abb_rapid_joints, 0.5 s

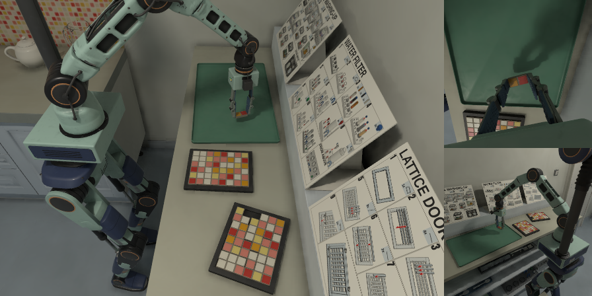R joints -17 44 11 89 -10 48 100, 532 233 71, 0 0 -100, 92 38 0, 49. Torso joints 404. Base. Camera 515 -697 835, -4 69 -73, 100 7 1
MoveAbsJ [-17.3,44.4,11.0,89.0,-10.4,47.8,99.7], vmax, fine, tool0;
g_MoveTo 48.9;
Set_torso [403.6];
Set_base [0.0,0.0,0.0];

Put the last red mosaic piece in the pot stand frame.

MoveAbsJ [-6.5,42.1,16.9,93.1,-15.5,47.1,76.9], vmax, fine, tool0;
g_MoveTo 42.6;
Set_base [-0.1,-0.2,0.0];
